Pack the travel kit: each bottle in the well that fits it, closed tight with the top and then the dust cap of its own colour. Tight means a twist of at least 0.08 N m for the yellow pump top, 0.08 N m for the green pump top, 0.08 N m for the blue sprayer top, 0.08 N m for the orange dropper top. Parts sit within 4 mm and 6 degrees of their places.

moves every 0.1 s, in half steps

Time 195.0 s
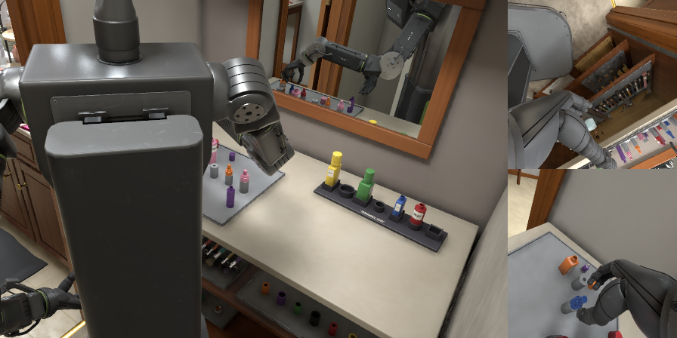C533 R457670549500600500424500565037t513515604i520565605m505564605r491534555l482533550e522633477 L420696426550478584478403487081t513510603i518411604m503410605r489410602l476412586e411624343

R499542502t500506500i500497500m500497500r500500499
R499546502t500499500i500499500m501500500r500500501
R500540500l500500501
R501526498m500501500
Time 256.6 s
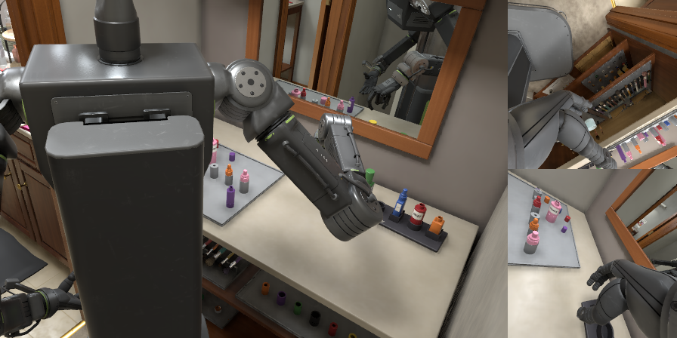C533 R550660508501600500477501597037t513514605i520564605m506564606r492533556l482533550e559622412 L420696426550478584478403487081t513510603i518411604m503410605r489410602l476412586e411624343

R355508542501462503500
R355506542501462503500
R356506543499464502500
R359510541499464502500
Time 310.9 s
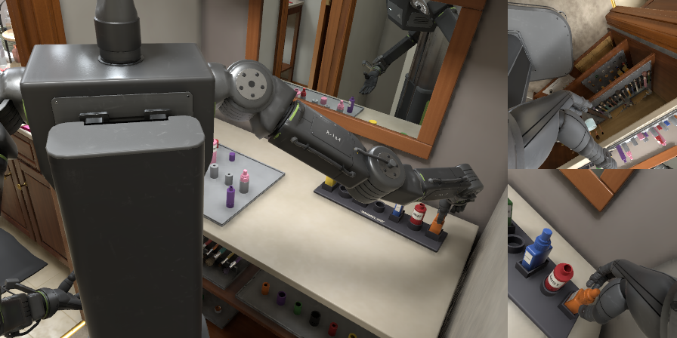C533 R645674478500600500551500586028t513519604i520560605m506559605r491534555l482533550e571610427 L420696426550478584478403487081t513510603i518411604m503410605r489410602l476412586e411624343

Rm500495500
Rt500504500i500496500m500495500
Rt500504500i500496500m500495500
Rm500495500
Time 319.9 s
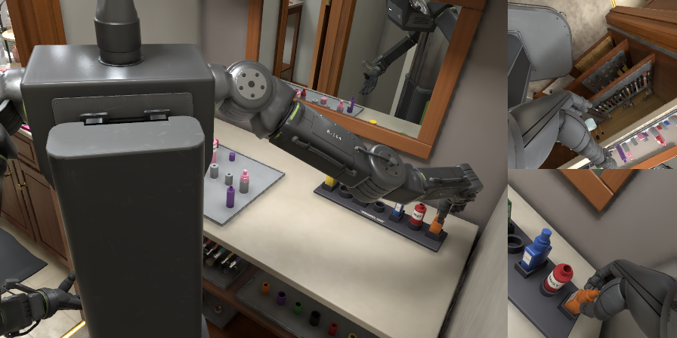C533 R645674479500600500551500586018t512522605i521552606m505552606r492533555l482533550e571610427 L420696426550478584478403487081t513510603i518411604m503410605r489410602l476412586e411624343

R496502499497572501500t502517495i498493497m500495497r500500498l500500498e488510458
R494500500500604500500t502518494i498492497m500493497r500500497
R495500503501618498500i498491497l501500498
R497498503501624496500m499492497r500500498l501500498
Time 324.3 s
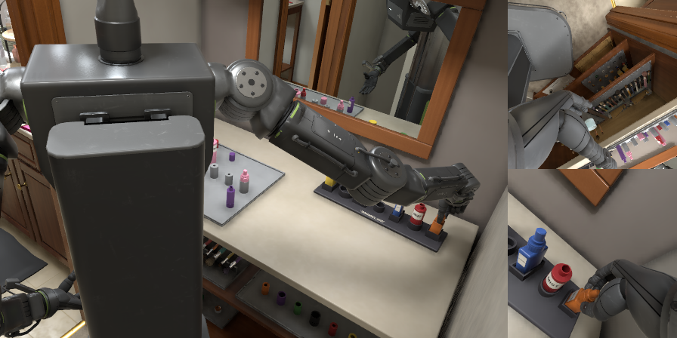C533 R645675478499600498563502577016t512524604i520552605m505553605r492534554l482533549e571610425 L420696426550478584478403487081t513510603i518411604m503410605r489410602l476412586e411624343

R495500503500608500500m500493497
R497498503503616499500t503519493i498490496m500491496r500500498l501500498
R499496504503602497500r500500498
R499496502501582496500r500500498l500500498
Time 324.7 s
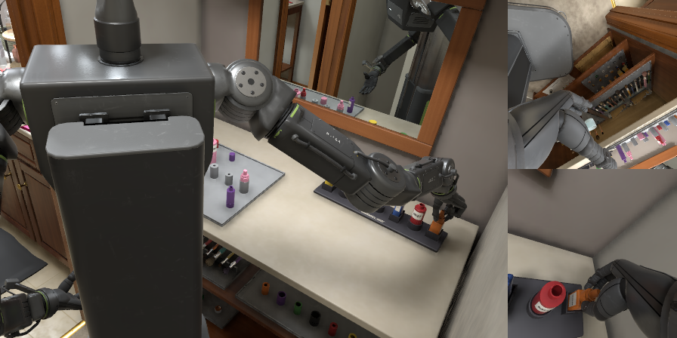C533 R645675478499600500596501528015t512525604i521552605m505553605r492534551l483533546e570611421 L420696426550478584478403487081t513510603i518411604m503410605r489410602l476412586e411624343

R499498502501564496500t504519494r500500498l500500498
R497498501501554498500
R497498501500552500500r500500498l500501498
R497498501500550500500
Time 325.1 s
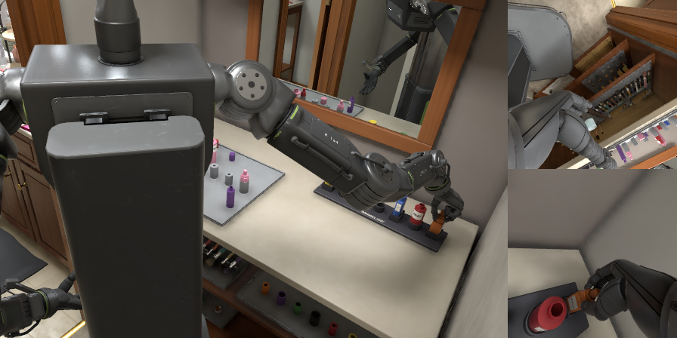C533 R645675478500600501600500497015t512525604i521552605m505553605r492534549l482533544e569614426 L420696426550478584478403487081t513510603i518411604m503410605r489410602l476412586e411624343

R497498501498550499500
R497498501498550499500t504519493r500501499l500501499
R497498501498550499500
R497498501500550500500
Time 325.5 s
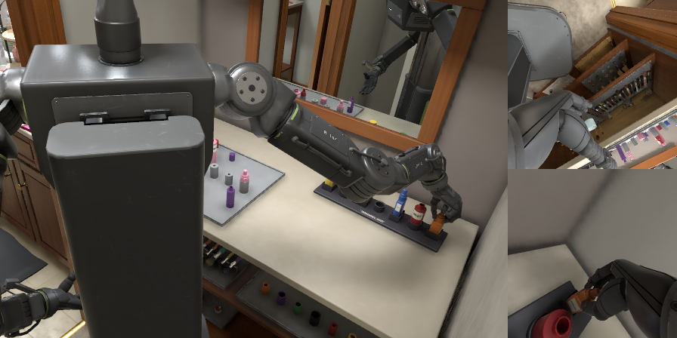C533 R645675478500600500595500469015t513525604i521552605m505553605r492535548l482535543e568614433 L420696426550478584478403487081t513510603i518411604m503410605r489410602l476412586e411624343

R497498501500548500500
R497498501500548500500i498489497r500501499
R497498501500548500500
R497498501500548500500
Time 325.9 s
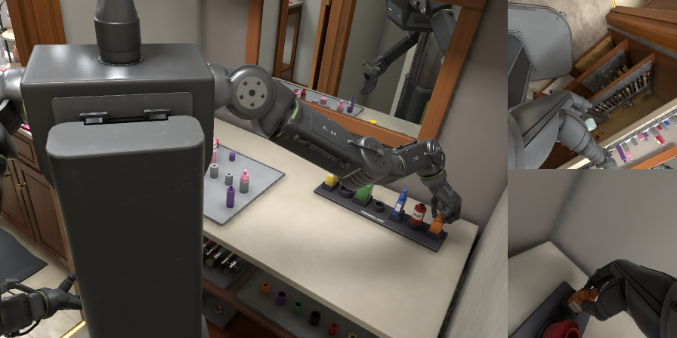C533 R645675478500600501583500445015t512525604i521552605m505553605r492535547l482535543e568613442 L420696426550478584478403487081t513510603i518411604m503410605r489410602l476412586e411624343

R497498501500536500500
hold
hold
hold
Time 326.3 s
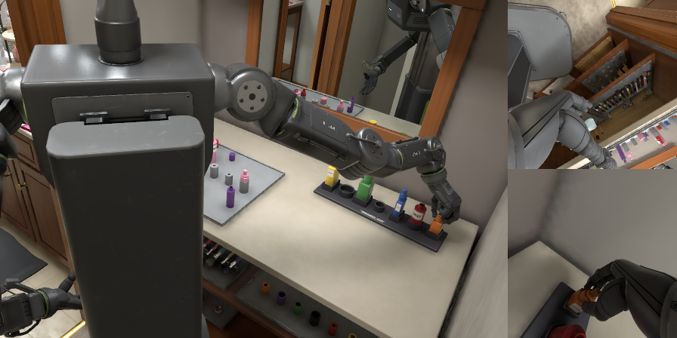C533 R645675478500600501576501435015t511525604i521552605m505553605r492535547l482535543e568612448 L420696426550478584478403487081t513510603i518411604m503410605r489410602l476412586e411624343

Rt507519493r499501499
hold
R498498499498498499500t504511497i498494498m500495498
R498498499500490500500t500501500i500499500m500499500r501499500
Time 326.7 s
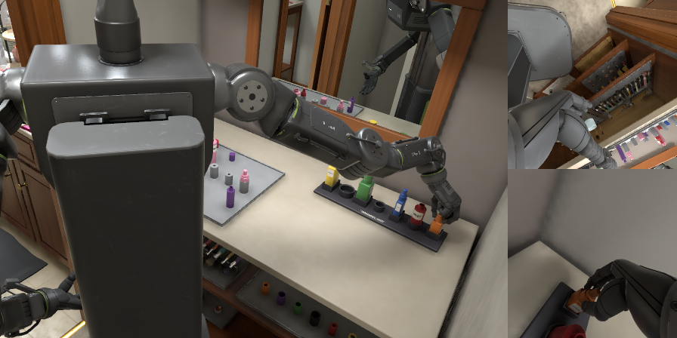C533 R645675478500600500576500435016t511525604i521552605m505553605r491536547l482535543e568612448 L420696426550478584478403487081t513510603i518411604m503410605r489410602l476412586e411624343

R498498499500468500500t500499500i500501500m500501500
R498498499500434500500t500499500i500502500m500502500
R496500499500404500500t500499500i500502500m500502500e505512386
R497498497500384500500t500498500i500502500m500503500
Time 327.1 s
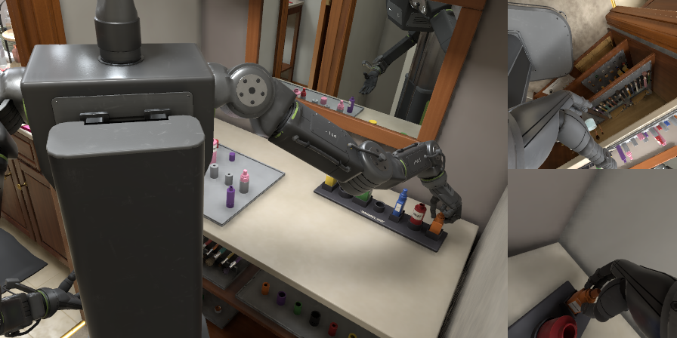C533 R645675479499600500594500467020t511522604i521555606m505556605r492535547l482535543e568614438 L420696426550478584478403487081t513510603i518411604m503410605r489410602l476412586e411624343

R497498497500376500500t501494500i500507500m500507500r500499501l500499502
R496496499502374501500i499506500m500505500r499499505l500498505
R498496499503376499500t501497500r499499504l500499504
R499496502503378499500t501500500
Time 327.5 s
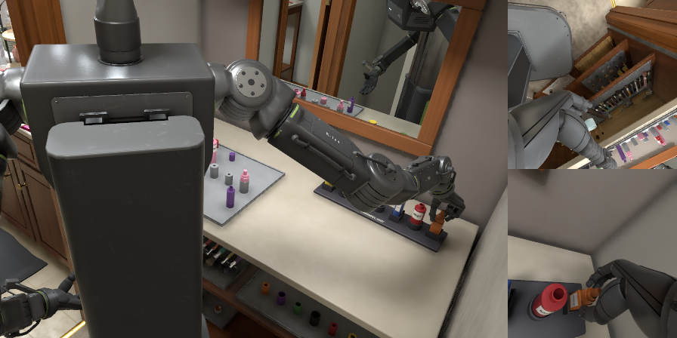C533 R644675478498600499593502536031t512517604i520561606m505561605r492534551l482533547e569612422 L420696426550478584478403487081t513510603i518411604m503410605r489410602l476412586e411624343

R502496501503394497500t501500500r500501503l500500501
R502494501503428497500l500500501
Rr500501503l500500501
R499496502503486499500r500500502l501500501
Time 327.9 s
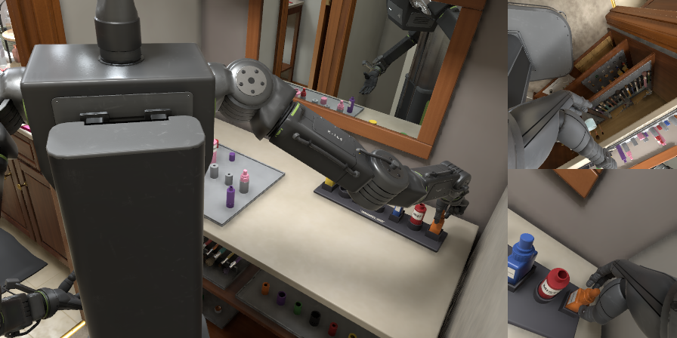C533 R645675478500600500572500569031t512518604i520561606m505561605r492535554l481533548e570609421 L420696426550478584478403487081t513510603i518411604m503410605r489410602l476412586e411624343

Rl501500501
Rr500499501l500500501
R497498501l500500501
Ri500498499m500499500
Rt500504500i500494499m500495500
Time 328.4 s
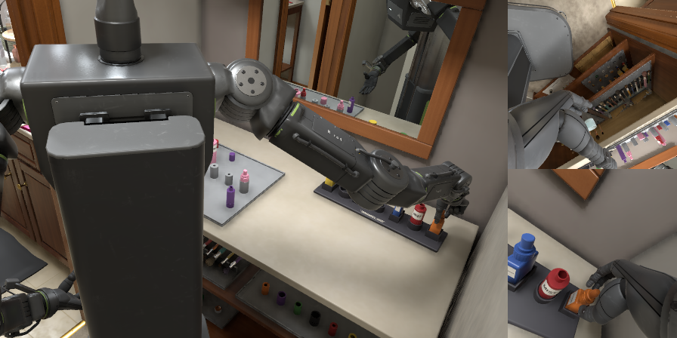C533 R645675478500600500571500570030t512518604i520560605m505561605r492534555l482533549e570609421 L420696426550478584478403487081t513510603i518411604m503410605r489410602l476412586e411624343

Ri500495500
Rt500504500m500495500
Rt500504500i500496500m500495500
Ri500495500m500495500
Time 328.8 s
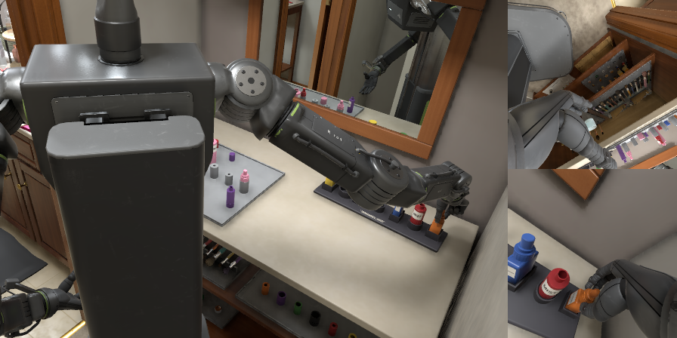C533 R645675478500600500571500570019t513522604i520554605m505554605r492534555l482533550e570609421 L420696426550478584478403487081t513510603i518411604m503410605r489410602l476412586e411624343

Rt500499500i500495500m500495500
Rt500505499i499498499m500498499
Rt501514496i499496498m500496497r500500498l500500499
Rt502522493i498493497m499493496l501500498
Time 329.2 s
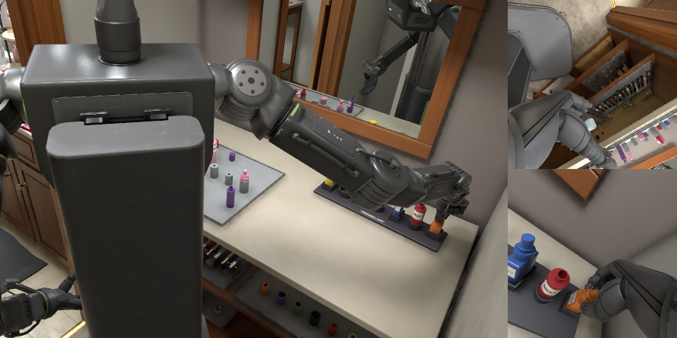C533 R645675478500600500571500570017t512523604i520553605m505553605r492534554l482533549e570609421 L420696426550478584478403487081t513510603i518411604m503410605r489410602l476412586e411624343

Ri499491497m499492496r500500497
R497498501500512500500m500491497l501500498
R497498501499526502500t502512497i499492498m500494498r500500498l500500498
R497498501500538500500r500500498l500500498
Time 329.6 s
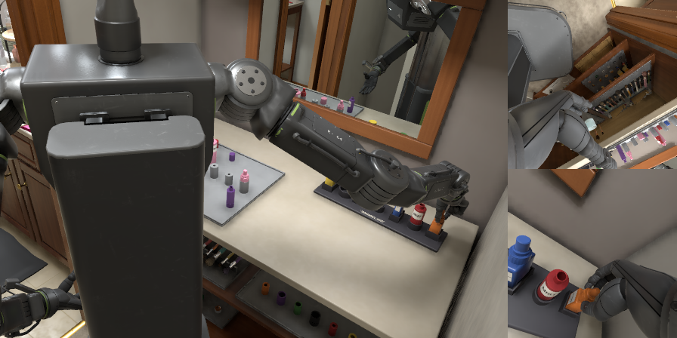C533 R645675478499600500577500564016t512524604i521553605m505552605r492534552l482533546e570609421 L420696426550478584478403487081t513510603i518411604m503410605r489410602l476412586e411624343

R497498501500544500500r500500498l500500498
R497498501500548500500t502514496r500500498
R496498501500548500500r500500498l500501498
R497498501500548500500r500500498
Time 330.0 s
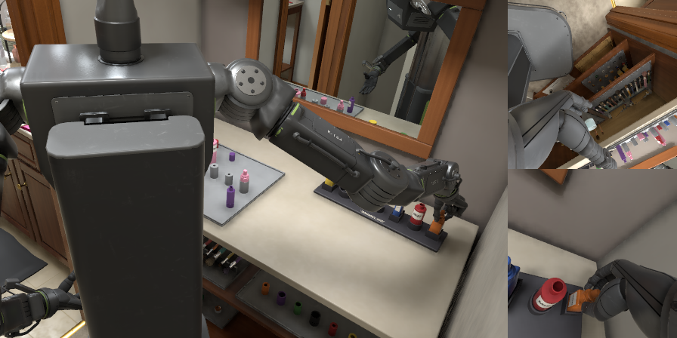C533 R645675478499600500591501542016t510524604i520552605m505553605r492534549l482534544e570610420 L420696426550478584478403487081t513510603i518411604m503410605r489410602l476412586e411624343

R498496499499548497500t504514496r500501498
R500496500499548497500t506514496m500493497l500501499
R500496500499548497500t507516495i498493498m500492497e502506521
R497496501500548500500t507518494i498492497m500491496r500501499
